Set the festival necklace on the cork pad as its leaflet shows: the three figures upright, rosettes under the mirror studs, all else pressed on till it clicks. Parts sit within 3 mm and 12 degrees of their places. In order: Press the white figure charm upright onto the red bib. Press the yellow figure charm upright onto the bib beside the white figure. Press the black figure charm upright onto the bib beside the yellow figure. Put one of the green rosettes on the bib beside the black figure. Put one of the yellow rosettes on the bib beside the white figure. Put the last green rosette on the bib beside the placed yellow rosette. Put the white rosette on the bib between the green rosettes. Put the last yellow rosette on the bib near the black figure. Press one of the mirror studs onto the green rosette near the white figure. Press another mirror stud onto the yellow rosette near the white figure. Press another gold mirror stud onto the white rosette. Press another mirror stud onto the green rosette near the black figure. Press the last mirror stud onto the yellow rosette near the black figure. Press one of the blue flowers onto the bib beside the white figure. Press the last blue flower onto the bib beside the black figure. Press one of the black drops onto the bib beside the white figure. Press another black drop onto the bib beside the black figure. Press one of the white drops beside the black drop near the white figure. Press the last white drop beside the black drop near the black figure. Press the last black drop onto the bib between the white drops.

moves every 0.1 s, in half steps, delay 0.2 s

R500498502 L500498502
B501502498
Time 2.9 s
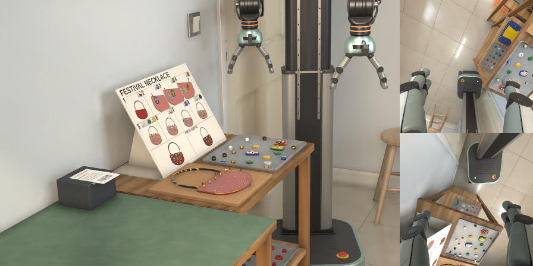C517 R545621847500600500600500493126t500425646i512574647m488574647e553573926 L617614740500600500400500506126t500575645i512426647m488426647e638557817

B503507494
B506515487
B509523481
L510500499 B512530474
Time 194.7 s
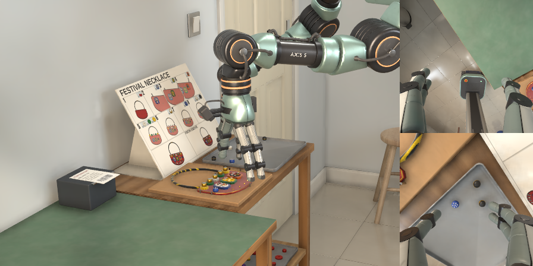C517 R522665750498600504457495590085t500445646i512546646m488548647e592570763 L518614576500600500459500591126t500575645i512426647m488426647e594561599

R505506490t500509495i500490492m500489489
R504502496500498500500t500509491i500490496m500490493
R502498500t500510488i500489499m500490498
Rt500512488i500489499m500488499
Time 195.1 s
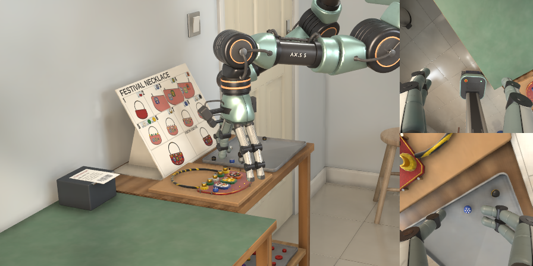C517 R522668744500600500444500583058t500455644i512530632m488531633e592573760 L518614576500600500459500591126t500575645i512426647m488426647e594561599

R502496500500500500500t500510492i500495500m500493500
Rt500508496i500496500m500495500
Rt500506499m500497500
Rt500505500m500497500
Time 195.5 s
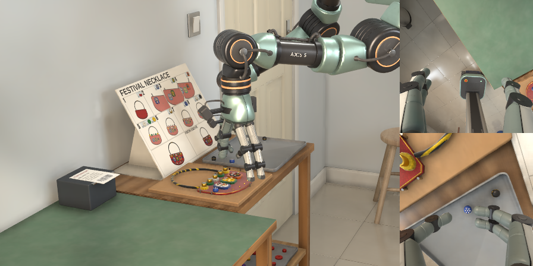C517 R522668744500600500444500583033t500469630i512519630m488520630e592573759 L518614576500600500459500591126t500575645i512426647m488426647e594561599

Rt500507500
Rt500506500
Rt500506500
Rt500501500i500499500
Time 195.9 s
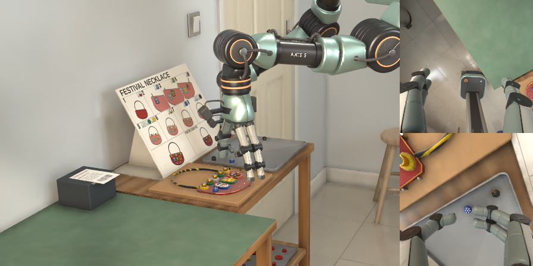C517 R522668744500600500444500583024t500476629i512517630m488517630e592573759 L518614576500600500459500591126t500575645i512426647m488426647e594561599

Rt500501499i500498499m500498499
Rt500500499i500499500m500499500
R502500498t500502500i500499500
R502508500i500501501m500501501
R502518500
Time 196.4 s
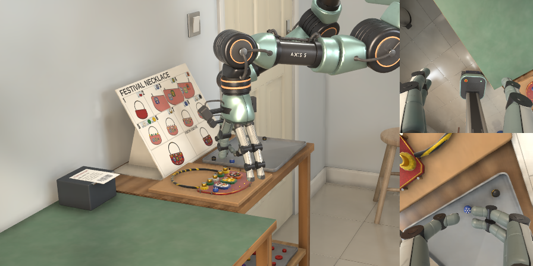C517 R522668744500600500444500583018t500481629i512516630m488515630e592573759 L518614576500600500459500591126t500575645i512426647m488426647e594561599

R502522500m500501500
R504520498
R504514498
R502506500
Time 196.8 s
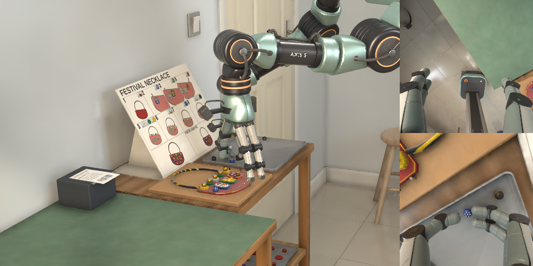C517 R522672745500600500444500583017t500482629i512516631m488516631e591574757 L518614576500600500459500591126t500575645i512426647m488426647e594561599

hold
R502498500
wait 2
Rt500505500i500495500m500495500
hold
Ri500495500m500495500
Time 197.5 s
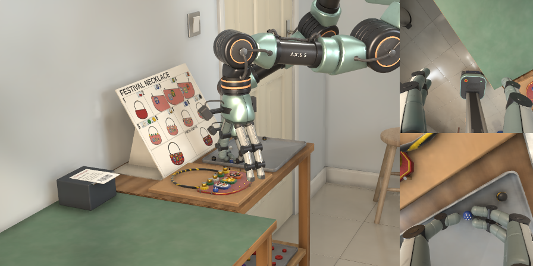C517 R522673744500600500444500583017t500482629i512516631m488517631e590575755 L518614576500600500459500591126t500575645i512426647m488426647e594561599

Rt500503500i500495500m500495500
Rt500503500i500495500m500495500
Rt500501500i500495500m500495500
R502496500t500498500i500494499m500500499
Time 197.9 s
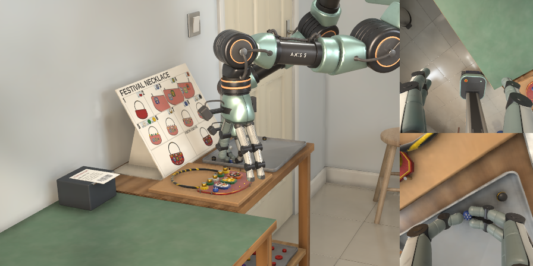C517 R522673744500600500444500583007t500487629i512511631m488511631e590575755 L518614576500600500459500591126t500575645i512426647m488426647e594561599

R504492500t500501498i500498498m500498498
R502484500t500502498i500498498
R502476500t500504499m500498499
R502478498
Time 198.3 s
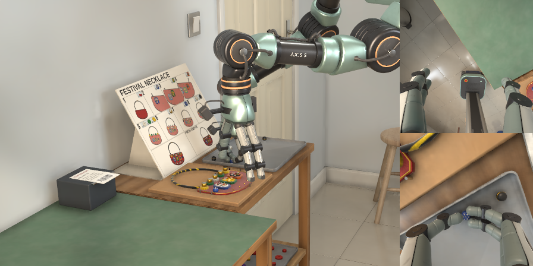C517 R522673744500600500444500583006t500486630i512508632m488509631e591575756 L518614576500600500459500591126t500575645i512426647m488426647e594561599

hold
hold
R502498500
hold
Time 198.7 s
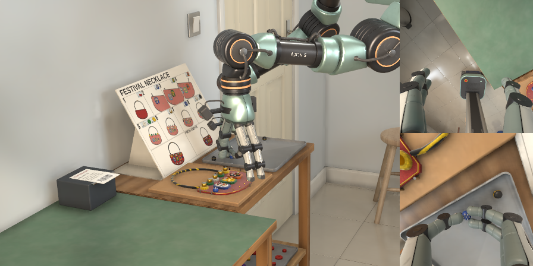C517 R522669744500600500444500583006t500487630i512509631m488510631e591573758 L518614576500600500459500591126t500575645i512426647m488426647e594561599

R502492500
R502482500
R503476488498508500500
R504472468496526498500
R509476441494548496500
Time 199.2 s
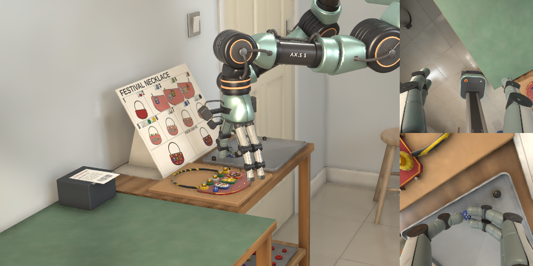C517 R522668744500600500444500583006t500487630i512509631m488510631e592573759 L518614576500600500459500591126t500575645i512426647m488426647e594561599

R509486415490568497500
R511496401486580497500
R512500393484588499500
R513502407486578499500
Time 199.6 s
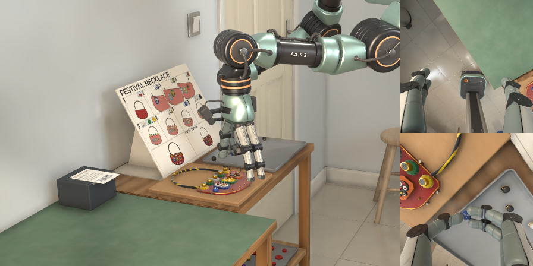C517 R523664734501600495472505596006t500487630i512509631m488510631e593574757 L518614576500600500459500591126t500575645i512426647m488426647e594561599

R510502431490558501500
R506502458494536502500
R505504478496518502500
R503506490498508500500
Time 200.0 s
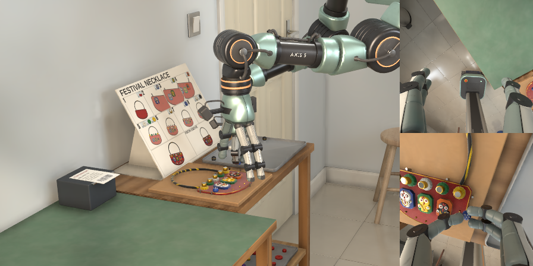C517 R525665715497599486524514596006t500487630i512509631m488510631e597580748 L518614576500600500459500591126t500575645i512426647m488426647e594561599

R502508498
R502510500
R504508500
R502504500
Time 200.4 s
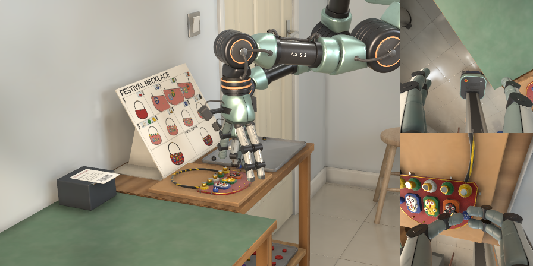C517 R525666712495599485533516593006t500487630i512509631m488510631e598581746 L518614576500600500459500591126t500575645i512426647m488426647e594561599

R502502500
hold
hold
hold
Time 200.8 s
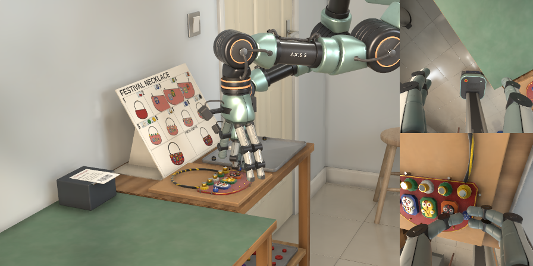C517 R525668712495599485533516593006t500487630i512509631m488510631e598581745 L518614576500600500459500591126t500575645i512426647m488426647e594561599

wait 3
R502500498
R502502498
R502504500500502500500
R502504500
hold
